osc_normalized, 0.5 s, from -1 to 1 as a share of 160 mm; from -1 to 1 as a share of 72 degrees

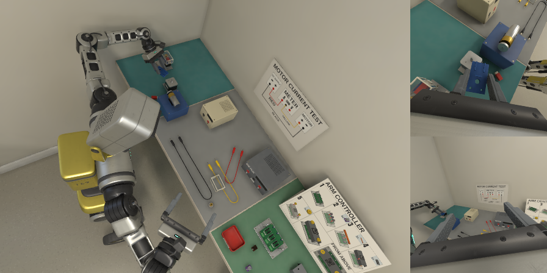R 262 -307 1364, 74 67 -7, 68 -73 11, 110. L 370 516 997, 39 -50 -78, -79 -61 0, 39. Base. Camera 71 -427 2164, 32 37 -87, 93 -29 22

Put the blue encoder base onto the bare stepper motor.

[0.000, 0.000, 0.000, 0.000, 0.000, 0.000, -1.00, 0.049, -0.072, -0.126, -0.004, 0.002, -0.271, 0.45, 0.000, 0.000, 0.000]
